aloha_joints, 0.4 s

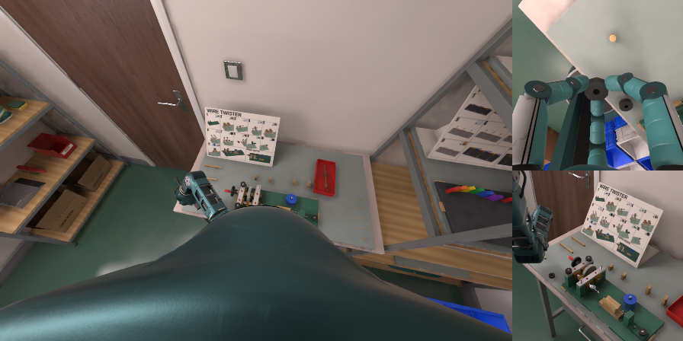R joints -41 17 73 37 -74 110, 363 328 96, 1 0 -100, 26 -96 0, 21, tips 0 -20 152, 16 9 151, -16 9 151. Torso joints 841. Base. Camera 96 5 919, 50 3 -87, 7 -100 0
[-0.711, 0.299, 1.278, 0.648, -1.291, 1.919, 0.14, 0.000, -0.020, 0.152, 0.016, 0.009, 0.151, -0.016, 0.009, 0.151, 0.841, 0.000, 0.000, 0.000]

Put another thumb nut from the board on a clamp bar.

[-0.572, 0.237, 1.540, 0.663, -1.541, 1.932, 0.05, 0.000, 0.007, 0.136, -0.015, -0.009, 0.128, 0.015, -0.009, 0.127, 0.841, 0.000, 0.000, 0.000]
